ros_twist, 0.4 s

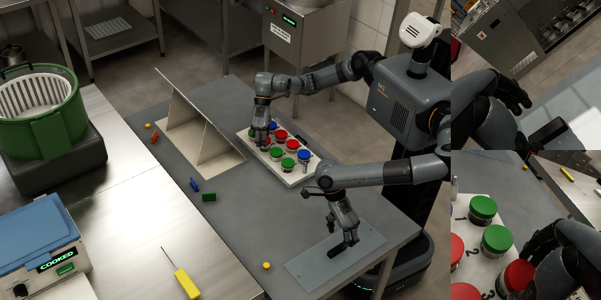R 530 -210 75, -7 6 -100, 70 71 -1, 44, tips 17 15 124, 26 75 124, 6 75 125, -14 43 56. L 549 308 85, 1 0 -100, 14 -99 0, 50, tips 16 -13 123, 27 -80 125, 6 -80 125, -13 -40 66. Base. Camera 1240 1019 1349, -29 -67 -68, -90 43 -3

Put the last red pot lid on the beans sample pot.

right_twist: {linear: {x: -0.004, y: 0.004, z: -0.003}, angular: {x: -0.13, y: -0.13, z: 0.00}}
right_gripper: {position: 0.029}
right_thumb: {thumb_x: 0.000, thumb_y: 0.000, thumb_z: 0.000}
right_index: {index_x: 0.000, index_y: 0.000, index_z: 0.000}
right_middle: {middle_x: 0.000, middle_y: 0.000, middle_z: 0.000}
right_ring: {ring_x: 0.000, ring_y: 0.000, ring_z: 0.000}
left_twist: {linear: {x: 0.000, y: 0.000, z: 0.000}, angular: {x: 0.00, y: 0.00, z: 0.00}}
left_gripper: {position: 0.050}
left_thumb: {thumb_x: 0.000, thumb_y: 0.000, thumb_z: 0.000}
left_index: {index_x: 0.000, index_y: 0.000, index_z: 0.000}
left_middle: {middle_x: 0.000, middle_y: 0.000, middle_z: 0.000}
left_ring: {ring_x: 0.000, ring_y: 0.000, ring_z: 0.000}
cmd_vel: {linear: {x: 0.000, y: 0.000}, angular: {z: 0.000}}
